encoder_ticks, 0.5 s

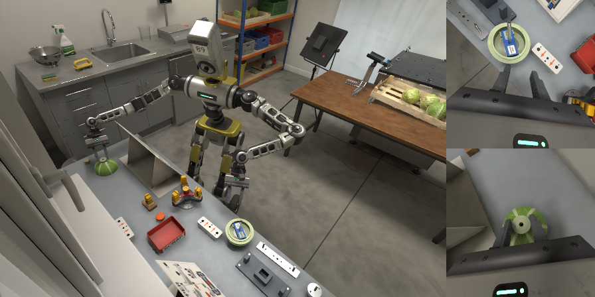R joints 28 51 -8 57 -92 80 -77, 504 -457 81, 40 52 -75, 80 -61 0, 37. L joints 65 70 -81 116 -137 66 71, 484 339 136, 55 15 -82, 27 -96 0, 41. Torso joints 392. Base. Camera 1145 547 1041, -70 -29 -65, -42 91 4
2369,2627,1960,2698,996,2954,1176,37,2790,2849,1124,3366,485,2800,2861,41,392,0,0,2048

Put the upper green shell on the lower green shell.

2347,2674,1991,2817,997,2953,1325,0,2789,2849,1124,3365,484,2800,2861,41,393,0,0,2048
